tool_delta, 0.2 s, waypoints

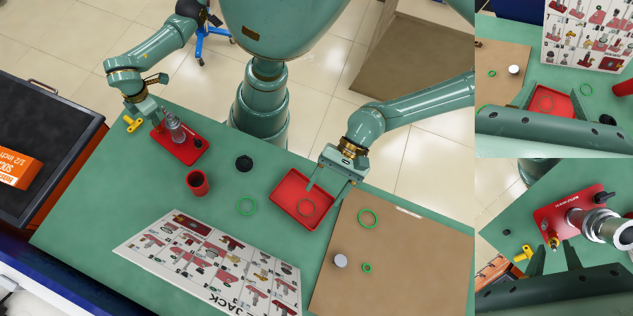R -262 740 430, 7 100 -3, 67 -7 -74, 34. L 227 674 169, -38 67 -64, -86 0 51, 67. Base. Camera 853, 1 93 37, 100 -1 0

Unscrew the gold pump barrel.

R500500512500500500500 L500500500
